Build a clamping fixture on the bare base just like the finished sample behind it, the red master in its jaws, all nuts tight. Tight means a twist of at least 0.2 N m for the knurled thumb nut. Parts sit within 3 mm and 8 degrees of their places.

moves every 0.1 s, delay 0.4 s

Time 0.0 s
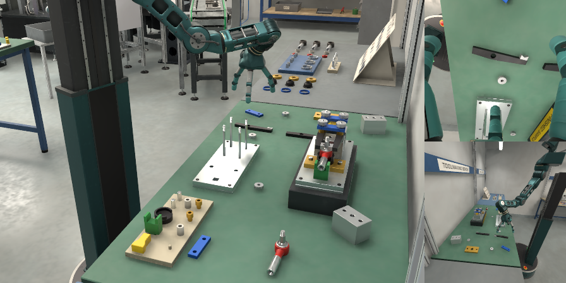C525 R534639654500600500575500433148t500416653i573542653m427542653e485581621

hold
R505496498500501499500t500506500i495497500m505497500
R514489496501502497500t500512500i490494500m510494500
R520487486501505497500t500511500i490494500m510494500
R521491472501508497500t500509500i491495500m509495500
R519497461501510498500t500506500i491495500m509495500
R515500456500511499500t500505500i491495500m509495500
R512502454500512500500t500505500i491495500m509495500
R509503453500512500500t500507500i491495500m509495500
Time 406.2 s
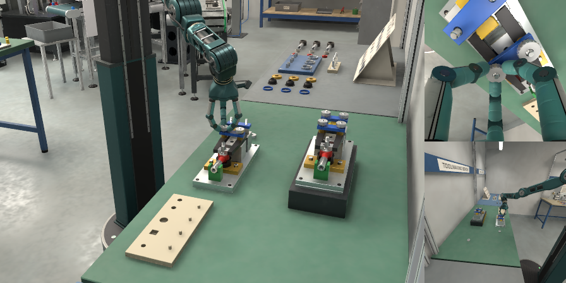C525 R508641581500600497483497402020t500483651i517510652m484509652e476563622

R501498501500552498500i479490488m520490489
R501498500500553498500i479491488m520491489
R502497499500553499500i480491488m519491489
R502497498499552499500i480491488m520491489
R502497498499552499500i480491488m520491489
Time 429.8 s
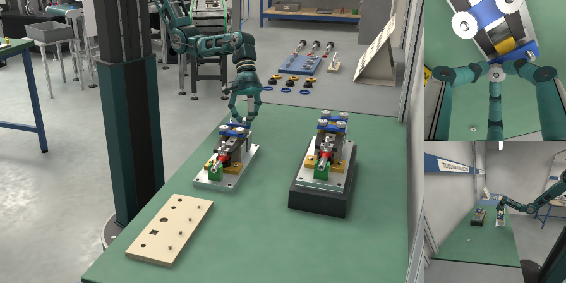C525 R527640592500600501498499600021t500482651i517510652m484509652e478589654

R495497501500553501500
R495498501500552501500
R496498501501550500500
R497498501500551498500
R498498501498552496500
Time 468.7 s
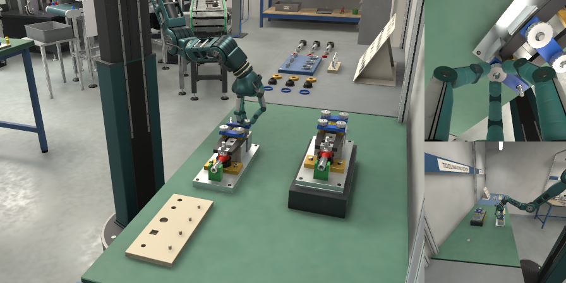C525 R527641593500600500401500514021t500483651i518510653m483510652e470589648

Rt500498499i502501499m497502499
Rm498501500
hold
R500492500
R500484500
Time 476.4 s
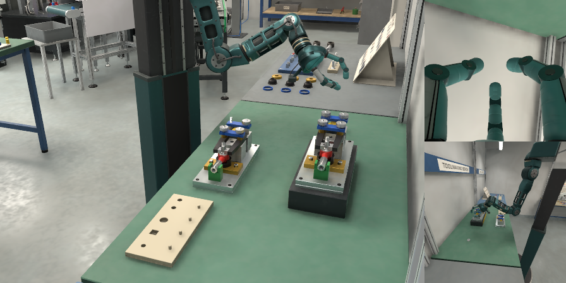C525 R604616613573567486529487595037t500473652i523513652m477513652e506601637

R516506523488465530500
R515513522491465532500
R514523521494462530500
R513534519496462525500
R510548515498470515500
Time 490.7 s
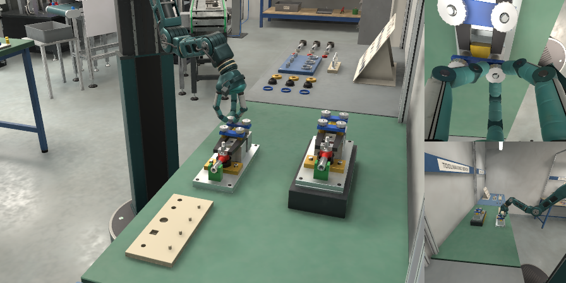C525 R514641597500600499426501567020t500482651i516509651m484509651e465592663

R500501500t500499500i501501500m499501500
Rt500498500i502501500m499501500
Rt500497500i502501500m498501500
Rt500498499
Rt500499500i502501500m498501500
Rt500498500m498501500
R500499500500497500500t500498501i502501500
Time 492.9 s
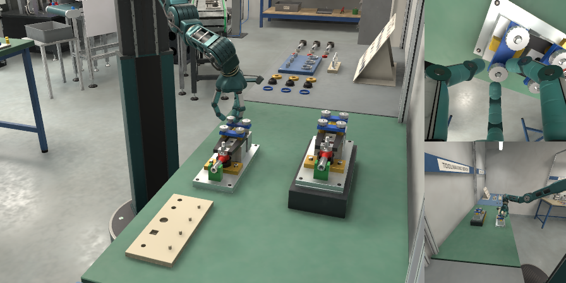C525 R514640598500600498477498403034t500475652i522513652m478513652e478564637

R500500500498448503500
R500501499499448504500e515497507
R499501499501449505500
R498502501502449505500
R499501501502448505500
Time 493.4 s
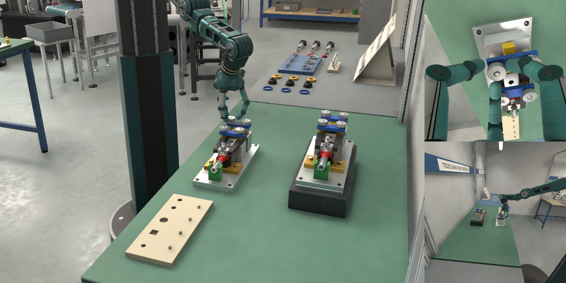C525 R514640597505600494568492427034t500475652i522513652m478513652e486557637

R499501500501448503500
R500500499500448501500
R500501499500448501500
R501501498500448501500
R502501498500448500500
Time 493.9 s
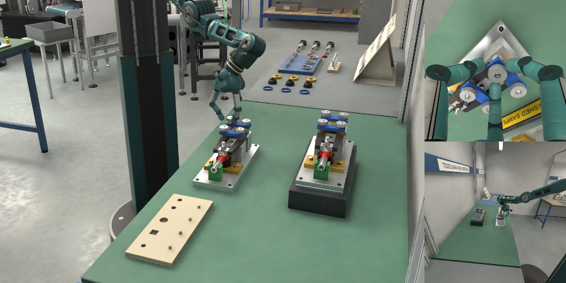C525 R513640597500600499599500515034t500475652i522513652m478513652e487569648

R502501499500448500500
R502500499500448500500
R501500499500448500500
R500501501500449500500
R500502502500452499500
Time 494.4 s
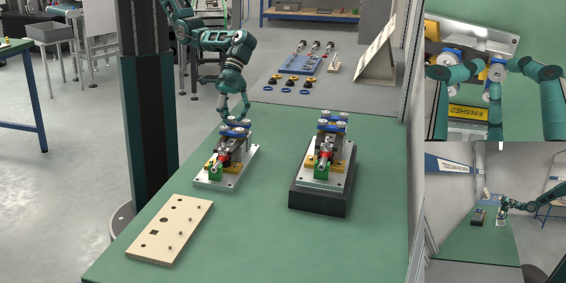C525 R514640596500600500543500590034t500475652i522513652m478513652e477585660

R500502502499470499500
R499501502499489500500
R499501502
hold
hold
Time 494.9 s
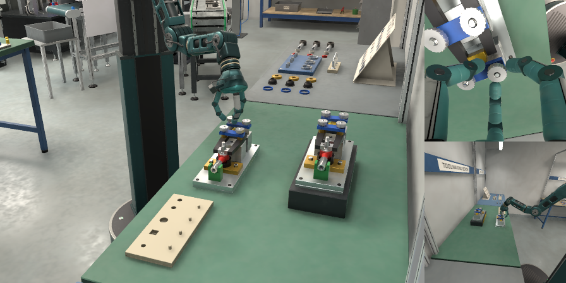C525 R514640596499600499460501592034t500475652i522513652m478513652e468592665

hold
Rt500505500i497498500m503498500
hold
Rt500505500i497498500m504498500
Rt500503500i496498500m504498500
Rt500501500i500500501m500500501
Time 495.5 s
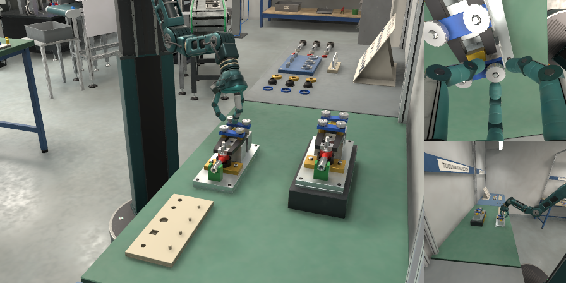C525 R514641597499600499460501592030t500478652i521512652m479512652e467592665

R500500500t500505498i495497498m505497498
Rt500511495i487493493m513493493
Rt500516492i481489489m519489489
R500499499500512500500
R500497497500532499500i483490490m517490490
R500496496500547499500
R499497497500552500500
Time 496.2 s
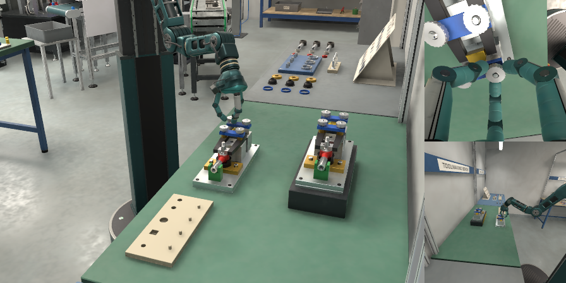C525 R514641597499600499460501592021t500482652i517510652m483510652e467592665

R499497498499552500500
R498497499499552500500
R497497500499552501500
R496497501500552501500
R496496502500553500500
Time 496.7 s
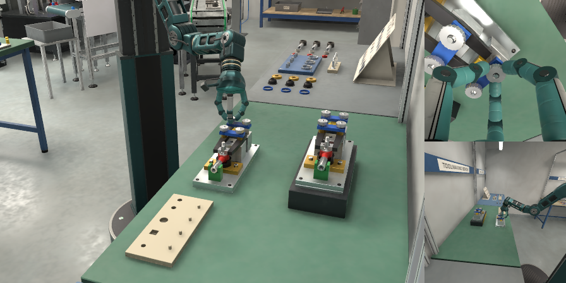C525 R514641597500600500529500596020t500483652i517510651m484509651e476586661

R496497502501553500500
R497497502500552499500
R498497502499552498500
R498497502498553496500
R499497502498553495500
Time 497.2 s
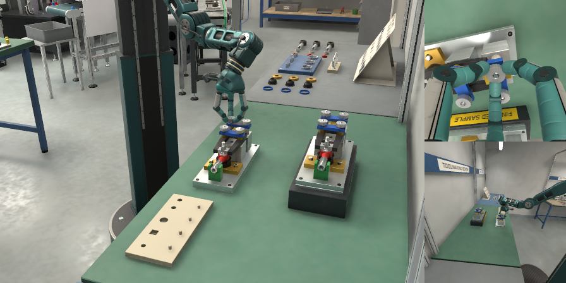C525 R514641597501600499596500530020t500483652i516510651m483510652e486571649

R500497501500552495500
R500497501501552495500e486499488
R500497501503553496500
R501498501505552497500
R501498502505552499500
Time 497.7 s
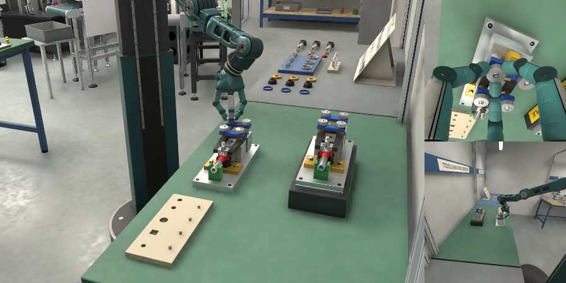C525 R514641597503600493578493438020t500483651i517510651m483510652e488556638

R501497503505553500500
R501497503504553499500
R501497503502552498500
R501497502501552498500
R502498501500553498500
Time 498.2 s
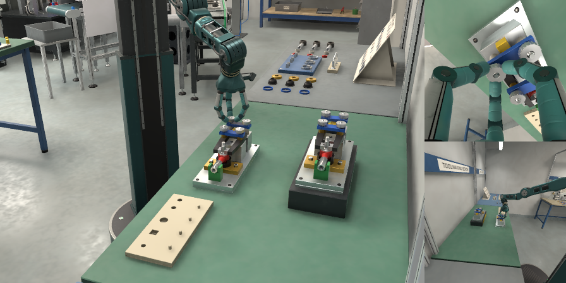C525 R514641597500600496492496400020t500483651i517510652m484509651e479563637

R502498500499552498500
R502498499499552498500
R502498498499552498500
R503497497499552499500
R501498498499552499500
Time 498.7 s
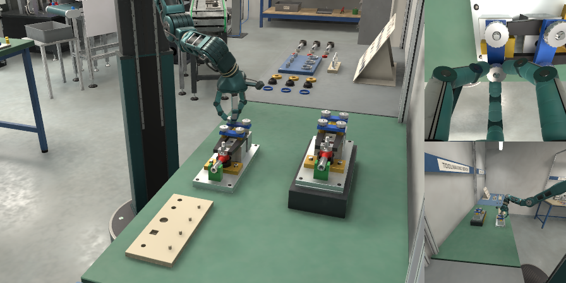C525 R514641597498600500413498451020t500483651i517510652m484509651e468582649

R499500500498553499500
R499500500498541499500
R499500501499519499500
R499500501499505500500
Ri482491490m517491490
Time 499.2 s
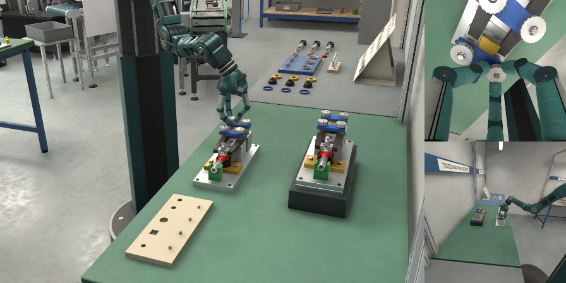C525 R514641597499600501411499545020t500483651i517510651m484509651e465591661

Ri482491490m518491490
Rt500507497i491495496m509495496
Rt500501500i499500500m500500501
Rt500499500i501500500m499500500
Rt500499500i501501500m499501500
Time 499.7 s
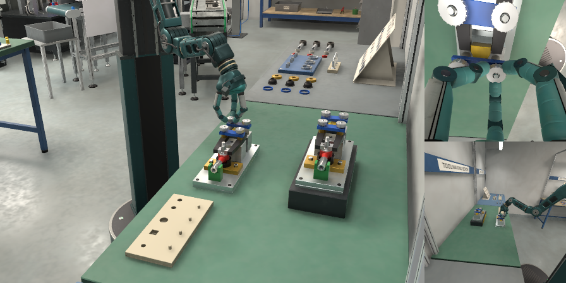C525 R514641597500600499426501568020t500483651i517510651m484509651e465592664

Rt500498499i502501499m499501499
Rt500498499m498501499
Ri502501500m498501500
Rt500499500i501500500
R501499499501488500500t500498501i501501501
R503497498501467500500t500497501m498501501
R503496498500453500500i501501501
R502498500500449500500t500498500
R500499501500448500500t500499500
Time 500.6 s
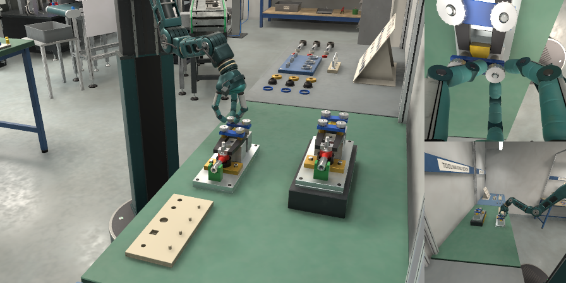C525 R514641597500600499425500566028t500478651i520512651m480511651e465592663

R499499502500448500500i501500500
R499500502501448500500
R499500502501448500500
R499499502501448500500
R499499502501448500500
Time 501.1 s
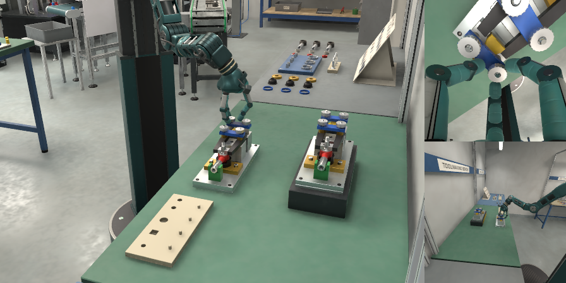C525 R515640597499600499401499484033t500475652i521512652m479512652e467585652

R499499500499449500500
R499499499497449500500
R499499500496448500500
R499499500496448500500
R499499500496448501500
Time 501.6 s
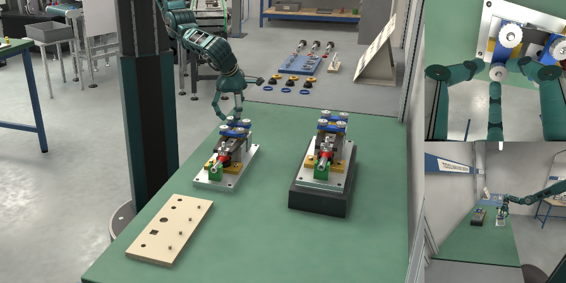C525 R514640598500600499458499409033t500475652i522513652m479512652e476567638

R500499499497448502500
R499500500499448503500
R500500500501448505500
R499501500502448505500e507517517
R499501500502449504500
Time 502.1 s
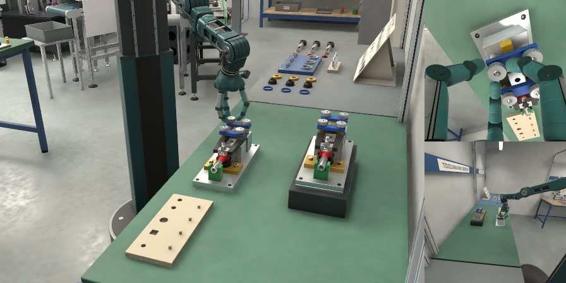C525 R514640597504600494552492415033t500475652i522513652m479512652e486556636

R498502501502449503500
R499501500500448502500
R500500499499448501500
R501500498500448501500
R502500498500448500500
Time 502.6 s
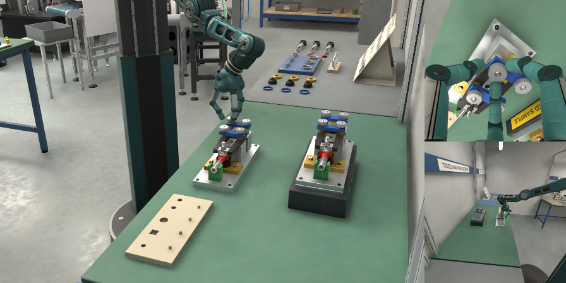C525 R513640597501600499600499495033t500475652i522513652m479512652e487568646

R502501498500448500500
R502501499500449500500
R501500499500449500500
R501501500500448500500
R500502502500448499500
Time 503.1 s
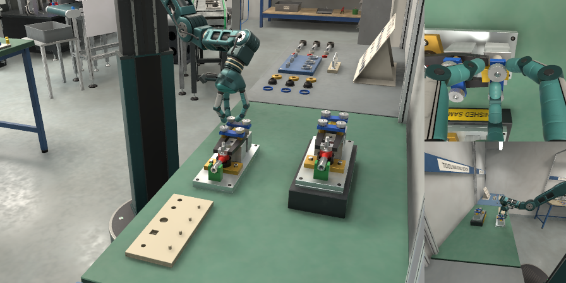C525 R514640596500600500559500580033t500475652i522513652m478512652e478584659

R499502502499460499500
R499502502499480499500
R500502502
hold
hold
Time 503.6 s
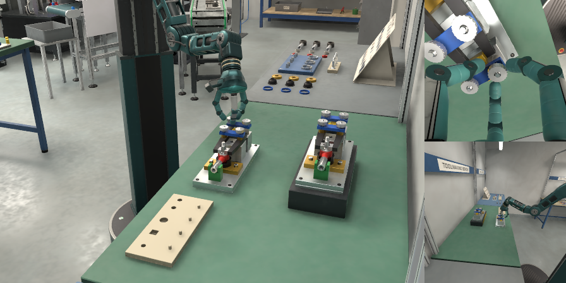C525 R514640596499600500469500595033t500475652i522513652m478512652e468592665

hold
hold
hold
Rt500504500i496498500m504498500
hold
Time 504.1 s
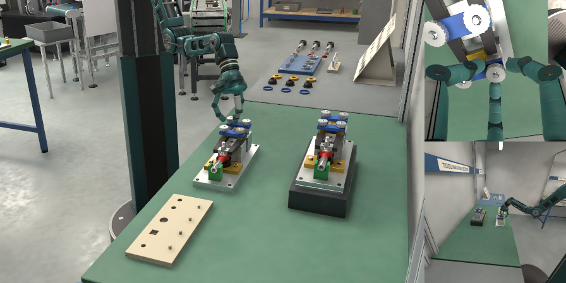C525 R514641597500600499460501592033t500475652i522513652m478512652e467592665

Rt500504500i496498500m504498500
Rt500501500i499499500m501499500
Rt500505498i493496497m507496497
Rt500511495i486492492m514492492
Rt500516492i480489488m520488488
Ri482489489m519489489
R500499499500512500500t500514494i482490490
R500497497500532500500
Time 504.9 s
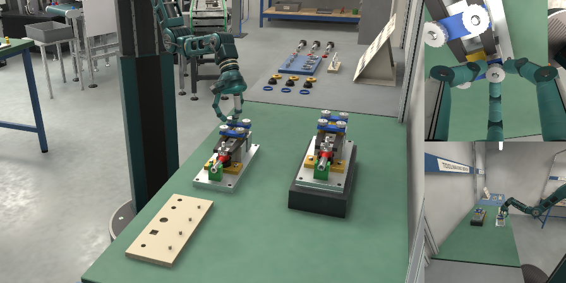C525 R514641597500600499460501592023t500480652i517510652m483510652e467592665

R500496496500547500500
R499497497500552500500
R498497498499552500500
R497497499499552500500
R497497500500552501500
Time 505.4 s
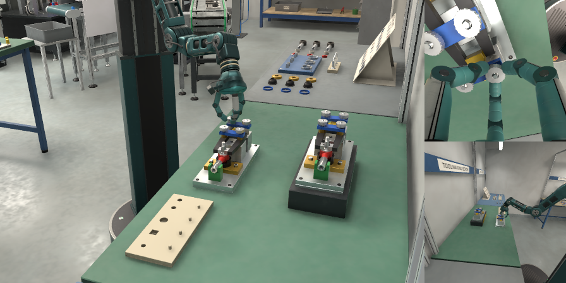C525 R514641597500600500500500600020t500482651i516509651m484509652e471590664

R496497501500552501500
R495497502500553500500
R495497502500553500500
R496497502500552499500
R497498502499552498500
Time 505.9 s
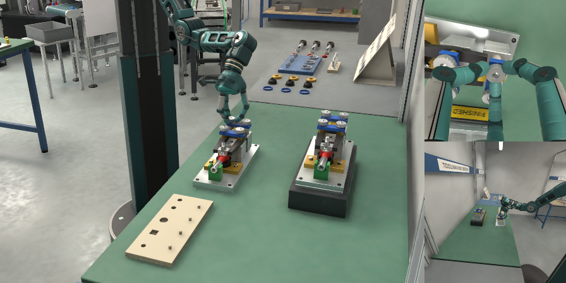C525 R514641597500600499577500564020t500482651i516510651m484509652e483579655

R498498502499553496500
R498497502499553495500
R499497502500552495500
R499498502501552495500
R500498502503553496500t500512494i480490489m519490489
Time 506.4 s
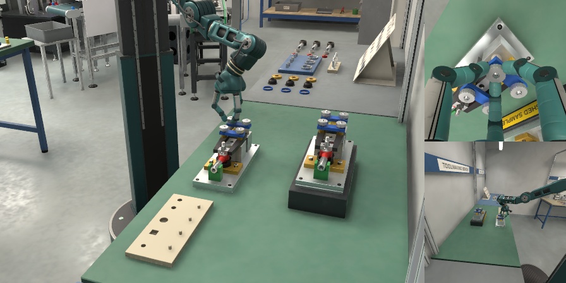C525 R514641597502600496596497472020t500483651i517510651m484509652e489559641

R500498502505552498500
R500498502506552499500
R501498503505553499500i480490488m519490489
R501498503504552499500i480490488m519491489
R501497503502552499500i480490488m519491489
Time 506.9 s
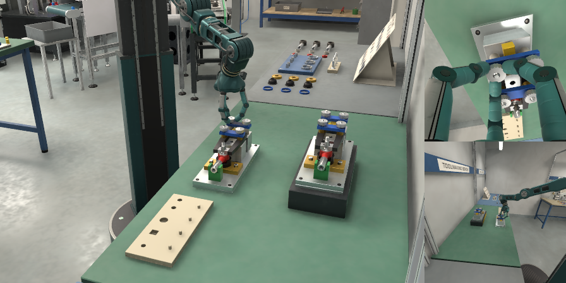C525 R514641597502600493530493405020t500483651i517510652m484509652e483557635

R501498502501552498500i479490488m519491489
R501498501500552498500i479490488m519491489
R502498500499552498500i480490488m519491489
R502498499499553498500i480490489m519491490
R502498499499553498500i480490489m519491490
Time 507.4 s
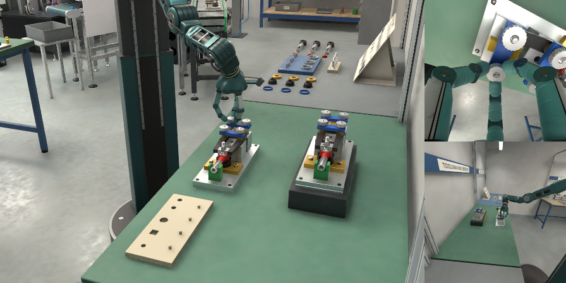C525 R514641597498600499438498422020t500483651i517510652m484509651e472575643

R502498498499552499500i480490489m519491490
R501498498499552499500i480490489m519491489
R499500500498552499500i480491489m520491489
R498501501498541499500i480491489m520491489
R499500501499520499500i480491489m520491489
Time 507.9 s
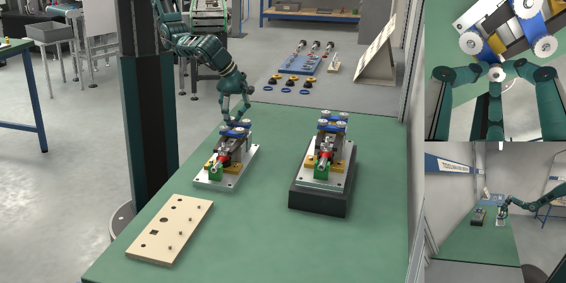C525 R514641597499600500400499508020t500482651i517510652m484509652e465588657

R499500500i480491489m519492489
Ri480491489m519492490
Ri480491489m519492490
Rt500506497i490495495m510496495
Rt500501500i499500500m501500500
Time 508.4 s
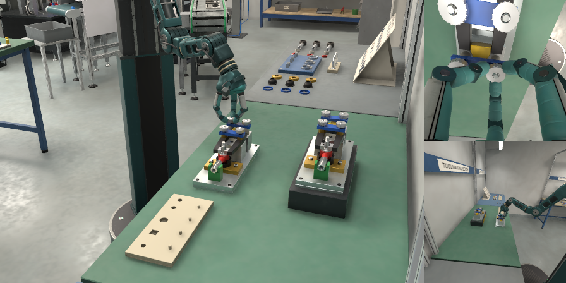C525 R514641597500600499426501568020t500482651i517510652m484509651e465592664

Rt500499500i501500500m499500500
Rt500499500i501501500m499501500
Rt500498500i502501500m499501500
Rt500498500i502501500m498501500
Rt500497500
hold
Ri501501500m499501500
Rt500498500i502501500m498501500
R501499500500488500500
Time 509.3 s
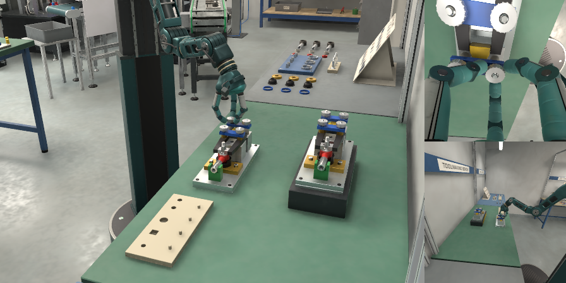C525 R514641597500600499426500568029t500477652i520511652m480511652e465592664

R503497499500468501500
R503496498500453501500
R502497500501449500500
R500499501501448500500
R499500502501448500500
R499499503501448500500
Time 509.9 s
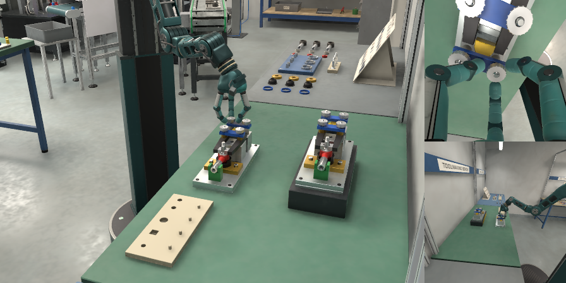C525 R515640597499600499405499532033t500475652i522512652m479512652e465590659

R498499503501448500500
R498500502501448500500
R499500501500448500500
R499499500499448500500
R500499499498449500500
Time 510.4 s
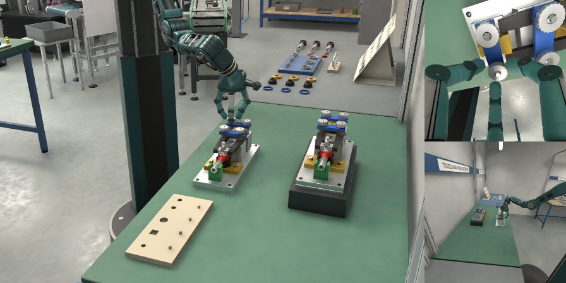C525 R514640598499600499420499440033t500475652i522513652m478512652e470579646

R500498499497448499500
R499498500496448499500
R499499501496448501500
R499500500497448503500
R500500499499449503500
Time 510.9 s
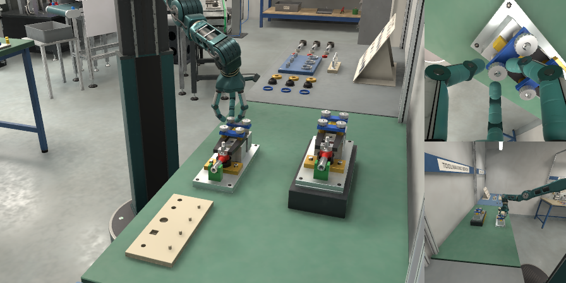C525 R514640597502600496506496400034t500475652i522513652m478512652e481559635

R500500500501449504500e513502511
R499501500502448505500
R498501500502448505500
R498501500501449503500
R499501500500448502500
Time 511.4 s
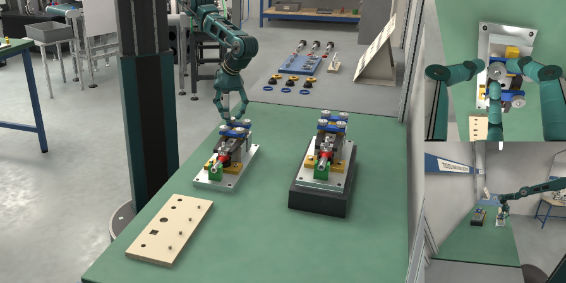C525 R513640597504600496586495449033t500475652i522513652m478512652e489556638

R500501499500448501500
R502500499500448500500
R502500498500448500500
R502501498500448500500
R501501498499448500500
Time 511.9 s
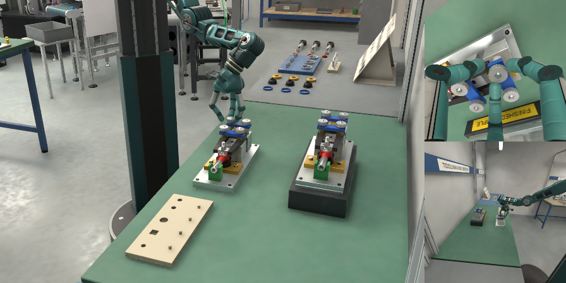C525 R513640597500600500586500551034t500475652i522513652m478513652e484576652

R501500499499448500500
R501501500500448500500
R500502502500448500500
R499503502500460500500
R499503502500481499500
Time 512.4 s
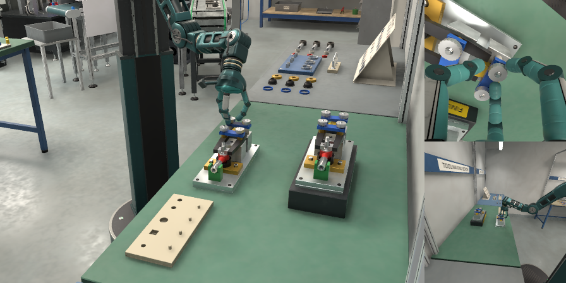C525 R514640596499600500515500599034t500475652i522513652m478513652e473588663

R500503502
hold
hold
hold
Rt500502500i498499500m502499500
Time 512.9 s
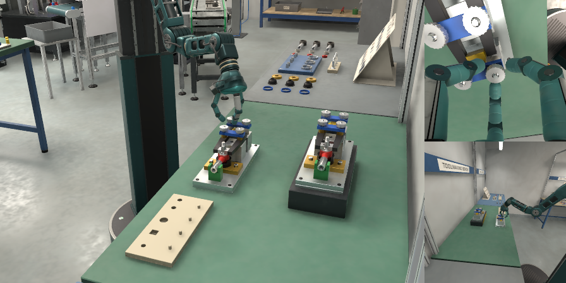C525 R514641597500600499460501592034t500475652i522513652m478513652e467592665

Rt500504500i496498500m504498500
hold
Rt500504500i496498500m504498500
Rt500501500i498499499m502499499
Rt500506498i491495496m509495496
Rt500510495i487492493m514492493
Rt500511495
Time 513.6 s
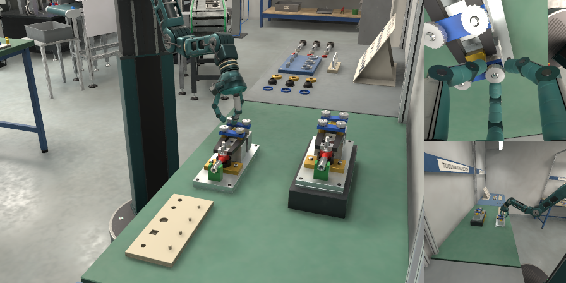C525 R514641597500600500460500592026t500479652i519511652m481511652e467592665

R500499500500503500500i487493493m513492493
R500497498500521500500
R500496496500541500500
R500496496499551500500m514492492
R499496498499552500500t500511495i485491492m516490491
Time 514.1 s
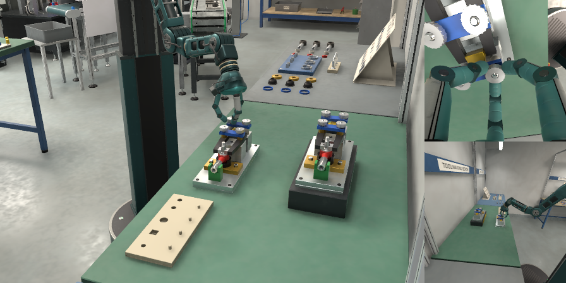C525 R514642597500600500462500592021t500481651i516509651m483510652e467592665

R498497498499552500500t500513494i483490490m518489489
R497497499499553501500
R496496500500553501500
R495496501500552500500
R495496502500552500500
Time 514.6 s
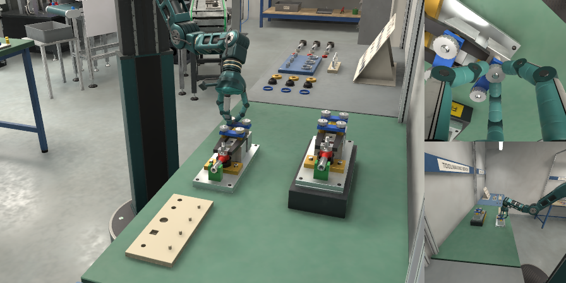C525 R514642597501600500546500589021t500482651i516509651m483510652e477586661

R496497502500553500500
R496497502500553499500
R497497502498553497500
R498497502498553496500
R498497502499553495500
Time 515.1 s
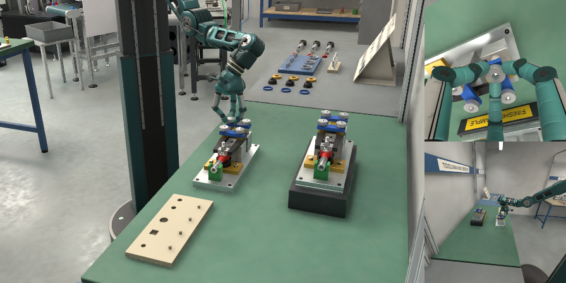C525 R514642597501600498599499511020t500482651i516509651m483510652e487570648

R498497501500552495500
R499497501502552495500
R499497502504553497500t500511494i481490489m519490489
R500498502506553498500
R500497502506553499500
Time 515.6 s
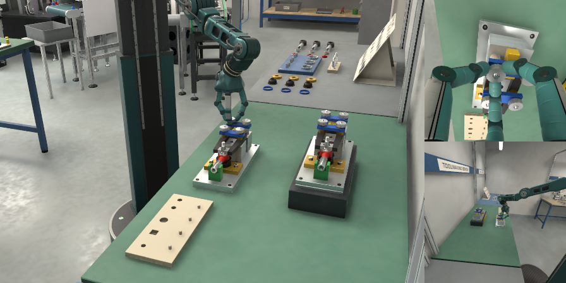C525 R514641597503600492565492424020t500483651i517510652m483510651e486558638

R500497503505552500500
R500497504503552499500
R500497503501553499500
R501497502500552498500i480490489m518491490
R501497501500552498500i480490489m518491490
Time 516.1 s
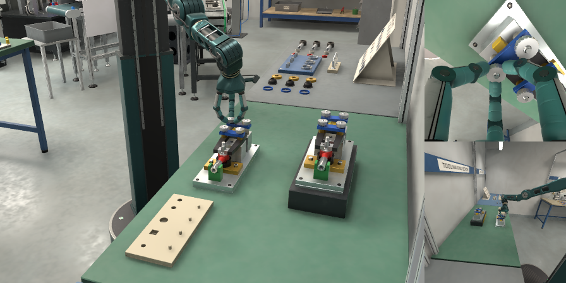C525 R514641597499600498473497404020t500483651i517510652m484509651e477565637

R501497500500553498500i480490489m518491490
R502498499499553498500i480490489m518491490
R502497498499553498500i481490489m518491490
R502497498499552499500i481491489m518491490
R500499499498552499500i481491489m518491489
